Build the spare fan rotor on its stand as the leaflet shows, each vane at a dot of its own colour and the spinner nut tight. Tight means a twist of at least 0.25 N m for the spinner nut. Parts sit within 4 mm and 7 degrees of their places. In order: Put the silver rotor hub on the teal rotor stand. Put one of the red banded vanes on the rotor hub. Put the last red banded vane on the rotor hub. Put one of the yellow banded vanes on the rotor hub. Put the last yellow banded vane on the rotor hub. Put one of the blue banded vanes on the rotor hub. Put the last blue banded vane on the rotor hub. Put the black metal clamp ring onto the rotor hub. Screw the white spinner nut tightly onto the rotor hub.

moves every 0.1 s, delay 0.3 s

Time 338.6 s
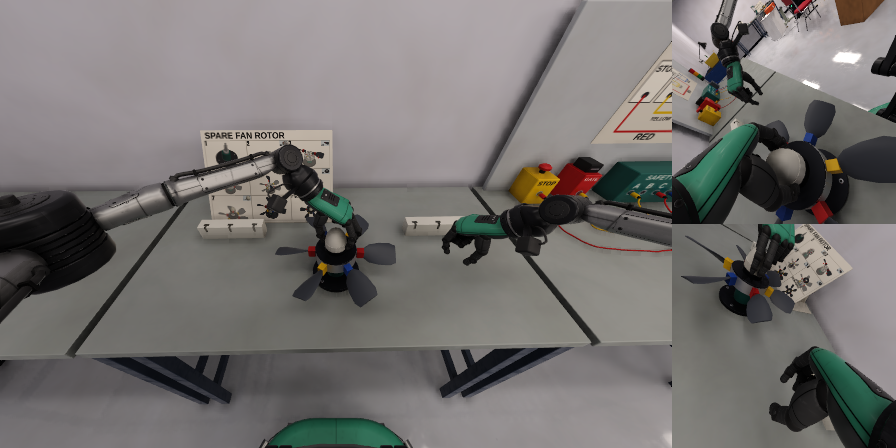C543 R577611338500600499429501570020t515523624i516571626m506544574r490540566l479539560e628535251 L501604343500600502402500518046t515483624i524422625m506423625r490457556l478458551e417550293 E500539

Lt499501500i500497500m500497500
Lt499509499i500492500m500492500r500502504l500502503
Lt500513500i500488500m500487500
Lt500511500m500490500r500502507l501502506
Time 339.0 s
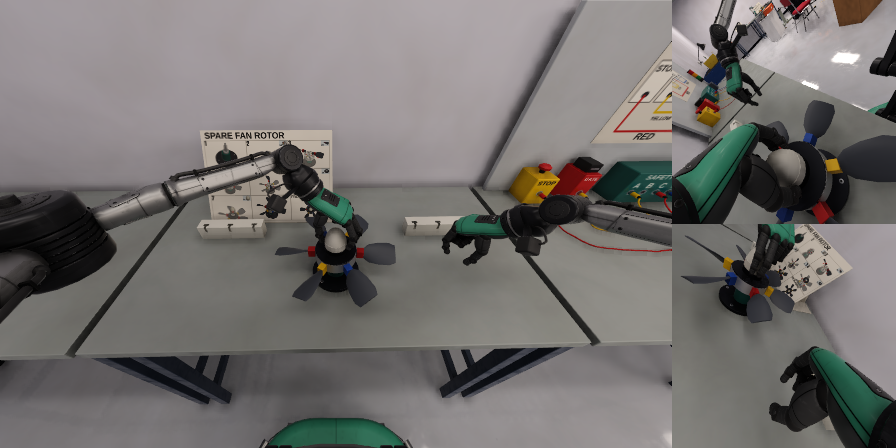C543 R577611338500600499429500570020t515523624i516571626m506544574r490540566l479539560e628535251 L501604342500600502402500519051t515486625i524420625m506421625r490457556l478458551e417550293 E500539

Lt500505500i500496500r500500504
Lt500501500r500500504
Lr500500502l500500502
L500499500r500500502l500500502
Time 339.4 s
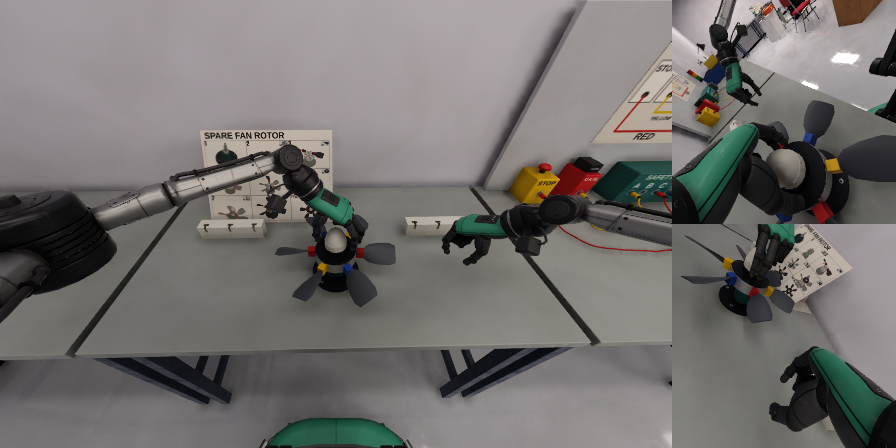C543 R577611338500600499429500570020t515523624i516571626m506544574r490540566l479539560e628535251 L501604342500600502402500519075t515498624i524408625m506408625r490459561l478460555e417550293 E500539

Lr500500502
Ll500500501
Lr500501501l500500501
hold
Rt500495500i499505500 L500496500t500506500i500494500m500494500
R500499500t500489500i499511500 L500489500t500509500i499492500m500491500
R501497499t500485500i500515500 L500479500i499492500
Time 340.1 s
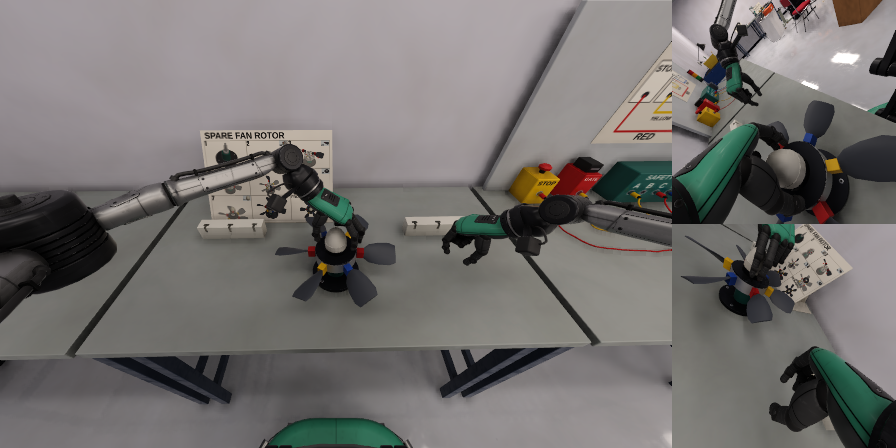C543 R577611338500600499429500570020t515523624i516571626m506544574r490540566l479539560e628535251 L501604342500600502402500519076t515499624i524408626m506408625r490459566l478461559e417550293 E500539

R501496499t500483500i500517500 L500470500i500496500
R501494499t500482500i500517500 L500466500
R502493499500501500500t500484500i500514500 L498465499e499482502
R503492498i500509499 L493469499500498501500
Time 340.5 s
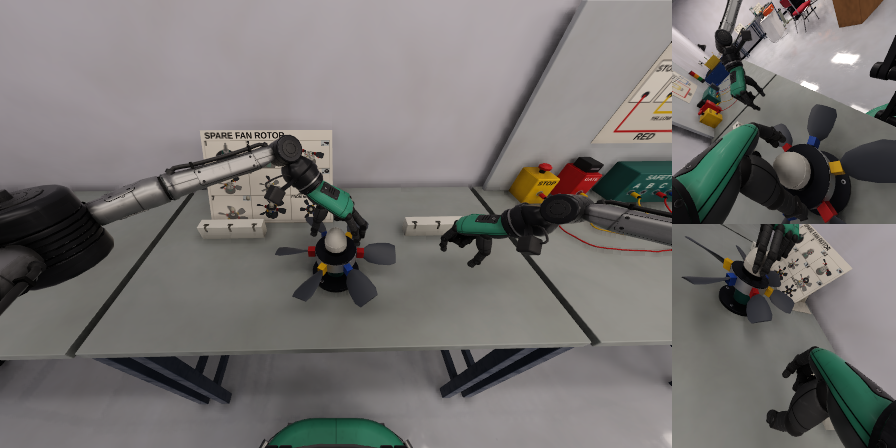C543 R577611338500600499429501570038t515511625i515583626m506544574r490540566l479539560e628535251 L501598343500600502402500519093t515508624i523399626m506400625r490460566l478461559e417548293 E500539

R503491498500501500500 L486476498500495500500
R503489498 L478485497500491500500
R503488498500501500500 L470492497499488500500
R504487498500501500500 L465495496499486500500
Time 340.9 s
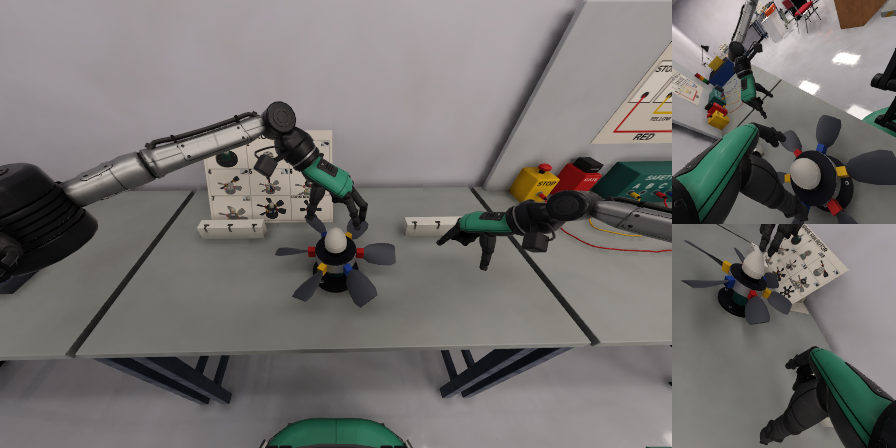C543 R578608338500600499429500571064t515492624i515600626m506544574r490540566l479539560e628535249 L499585342500600502401499517094t515508624i524399626m506399625r490460566l478461559e416542293 E500539

R504486498500501500500 L464497496500486500500
R505486498500501500500 L464497496500486500500e469495476
R505486498500501500500 L465497496500486500500
R505486497500501500500 L465497496499485500500
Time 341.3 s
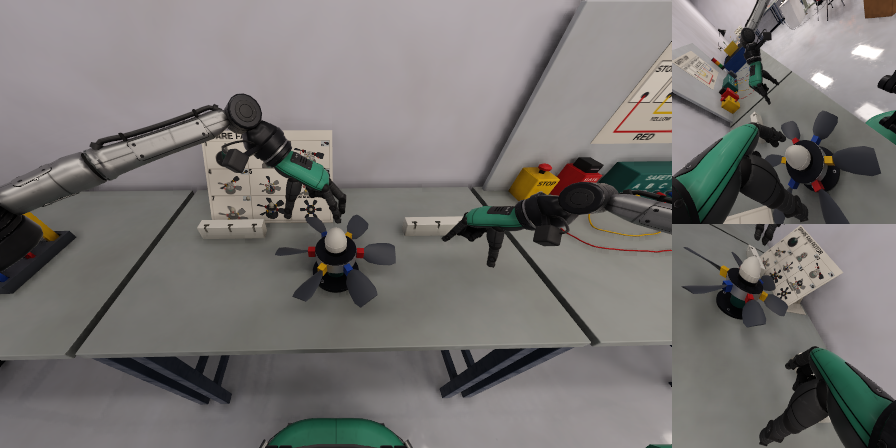C543 R580603337500600500430500572065t515492624i515600626m506544574r490540566l479539560e629535246 L487582341500600502400500500094t515508624i524399626m506399625r490460566l478461559e405541287 E500539

R505484498500502500500 L464497496499485500500
R505485497 L464498496500486500500
R505485497500501500500 L465498496500486500500
R505485498500501500500 L465498496500486500500
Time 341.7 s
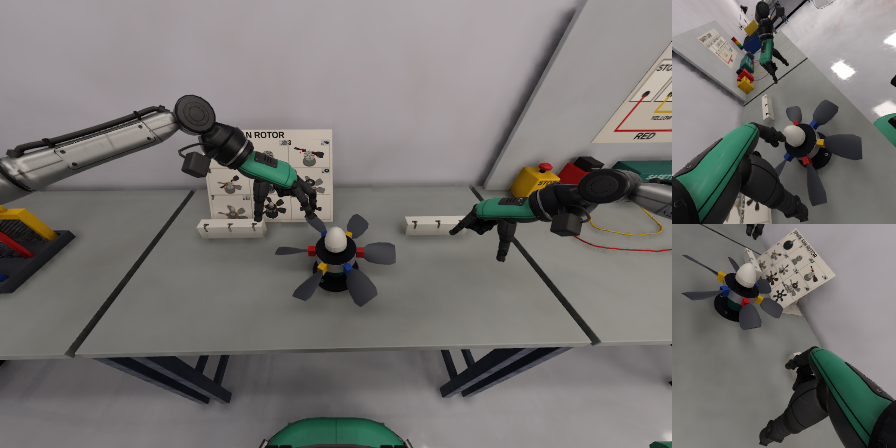C543 R582597336500600500432500573065t515492624i515600626m506544574r490540566l479539560e630535243 L472580339500600501402500479094t515508624i524399626m506399625r490460566l478461559e393539277 E500539

R505486498 L464497496500486500500
R504486498500501500500 L464496496499486500500
R504487497 L464497496499486500500
R504488498500501500500 L465497496500486500500
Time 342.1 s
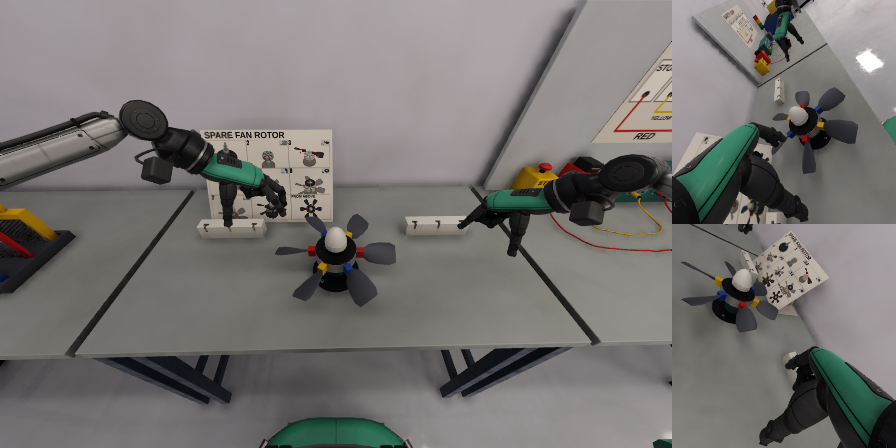C543 R584591335500600500433500574065t515492624i515600626m506544574r490540566l479539560e630536241 L457579337500600502409500459094t515508624i524399626m506399625r490460566l478461559e384538265 E500539

R503489498500501500500 L465497496500486500500
R503490499 L465497496500485500500
R503491499499501500500 L464497496499485500500
R502492499 L464497496499486500500
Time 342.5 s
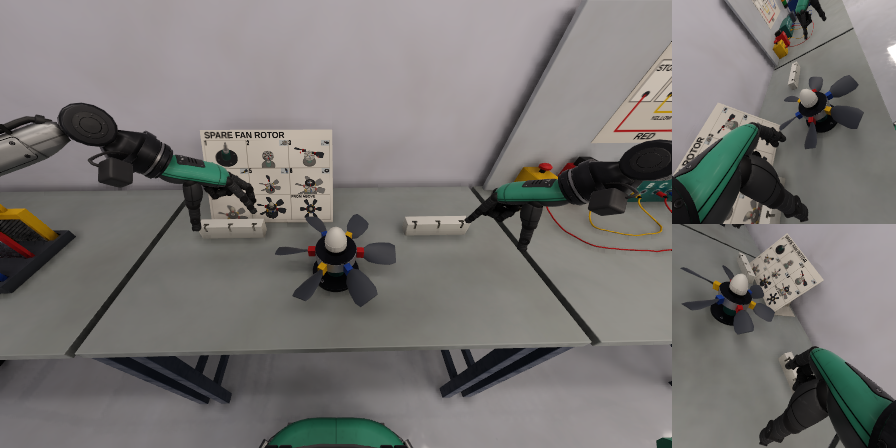C543 R585586334500600500434500575065t515492624i515600626m506544574r490540566l479539560e631536239 L443578335500600501419501442094t515508624i524399626m506399625r490460566l478461559e379538253 E500539

R502493499500501500500 L463497496500486500500
R502495499 L468498497500487501500
L475498497500490501500
R501499499 L485498499500494500500
